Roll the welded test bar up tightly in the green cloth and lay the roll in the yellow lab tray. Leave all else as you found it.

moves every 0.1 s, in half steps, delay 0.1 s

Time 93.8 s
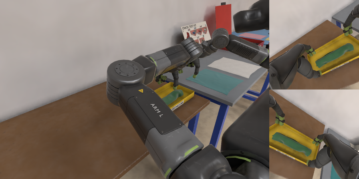C529 R569593461489599491433500574065t515507624i524586625m506587625r490540566l478539559e662572427 L538593432509599510568501427064t515493624i524413625m506413625r490460566l479461559e492550353

hold
hold
hold
R499496496
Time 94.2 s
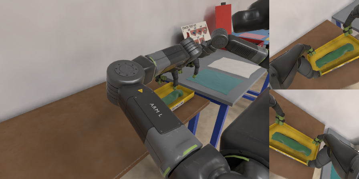C529 R569593461490599491433500574065t515507624i524586625m506587625r490540566l478539559e661572427 L538593432509599509568500427064t515493624i524413625m506413625r490460566l479461559e492551353

R499496496
hold
hold
hold
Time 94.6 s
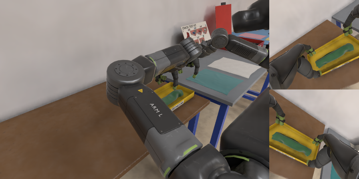C529 R569593461490599491433500574065t515507624i524586625m506587625r490540566l478539559e661572427 L538593432509599509568500427064t515493624i524413625m506413625r490460566l479461559e492551353

hold
hold
hold
hold
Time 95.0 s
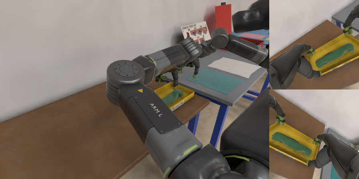C529 R569593461490599491433500574065t515507624i524586625m506587625r490540566l478539559e661572427 L538593432509599509568500427064t515493624i524413625m506413625r490460566l479461559e492551353

done
